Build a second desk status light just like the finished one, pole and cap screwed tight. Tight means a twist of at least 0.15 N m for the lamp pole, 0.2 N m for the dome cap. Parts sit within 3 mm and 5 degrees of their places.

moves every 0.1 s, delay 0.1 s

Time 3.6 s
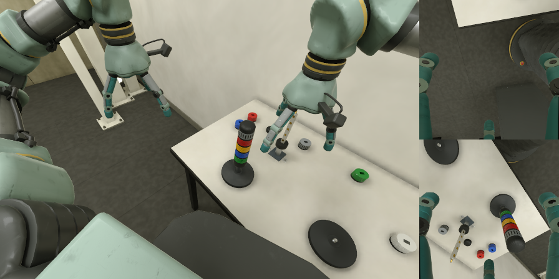C546 R546573329500600499411500546142t500418647i571541647m429541647e602523280 L454567351500600500589500453142t500582647i571459647m429459647e397537330 E528546

B503508515
hold
hold
hold
hold
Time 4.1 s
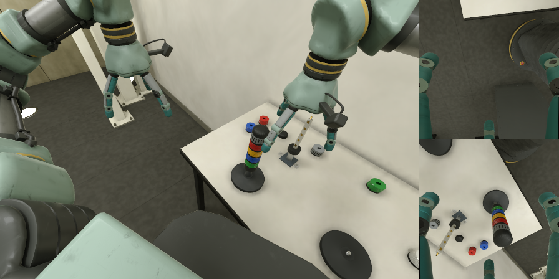C546 R549572327500600500412500547142t500418647i571541647m429541647e601523280 L457565349500600500588500452142t500582647i571459647m429459647e396536329 E528546

hold
R499499499
B501500500
B503500500
B505500500
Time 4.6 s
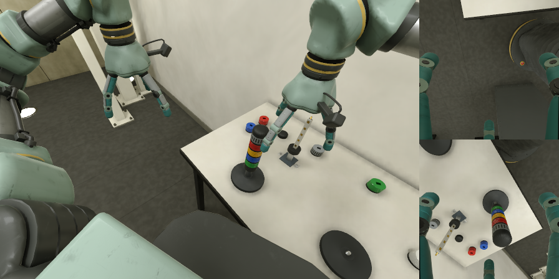C547 R549570324500600500412500547142t500418647i571541647m429541647e602521277 L457564347500600500588500453142t500582647i571459647m429459647e397535325 E528546

B507500500
R500499500 B508499500
B509499500
B510500500
L501498497 B511500500
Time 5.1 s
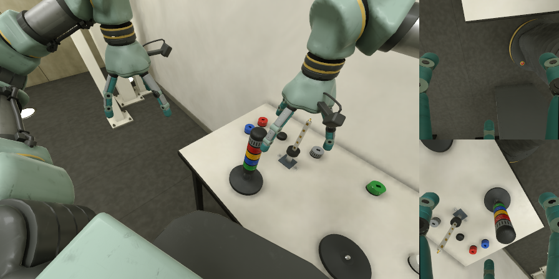C547 R549573326500600500412500547142t500418647i571541647m429541647e602523279 L457566349500600500588500453142t500582647i571459647m429459647e397537328 E528546

B511500500
B511499500
B510499500
B510499500
B509500500
